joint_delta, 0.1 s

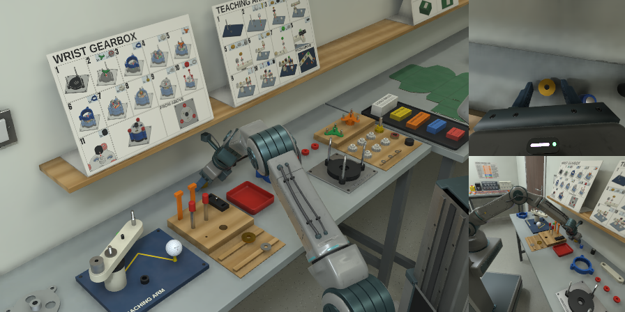R joints 75 56 -16 70 58 40 -77, 227 -727 18, 41 -40 -82, -70 -72 0, 57. Torso joints 430. Base. Camera 473 632 989, -21 -82 -54, -97 25 0

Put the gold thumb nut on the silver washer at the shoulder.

R500501500499500500500461 B500500500
